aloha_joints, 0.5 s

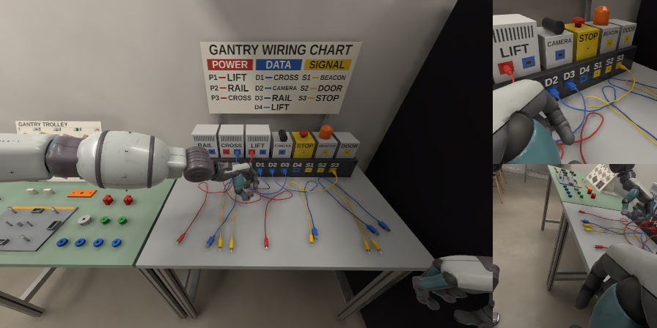R joints 88 114 -85 134 127 -55 -54, 304 -409 146, -23 13 -96, 50 87 0, 12, tips 24 36 133, 26 81 136, 8 54 93. L joints 117 44 -112 113 68 -24 70, 660 -28 123, -22 -50 -84, -92 39 1, 12, tips 24 -36 134, 26 -81 136, 9 -55 93. Torso joints 479. Base. Head 0 37. Camera 203 0 606, 80 0 -60, 0 -100 0
[2.042, 0.769, -1.963, 1.967, 1.179, -0.424, 1.223, 0.10, 0.024, -0.036, 0.134, 0.026, -0.081, 0.136, 0.009, -0.055, 0.093, 1.541, 1.990, -1.483, 2.330, 2.212, -0.963, -0.948, 0.10, 0.024, 0.036, 0.133, 0.026, 0.081, 0.136, 0.008, 0.054, 0.093, 0.479, 0.000, 0.000, 0.000, 0.000, 0.647]

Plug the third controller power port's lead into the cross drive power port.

[1.940, 0.744, -1.858, 1.852, 1.865, -0.478, 0.323, 0.10, 0.024, -0.036, 0.134, 0.026, -0.081, 0.136, 0.009, -0.055, 0.093, 1.543, 1.993, -1.481, 2.331, 2.214, -0.965, -0.949, 0.10, 0.024, 0.035, 0.133, 0.026, 0.080, 0.135, 0.008, 0.055, 0.093, 0.478, 0.000, 0.000, 0.000, -0.003, 0.647]
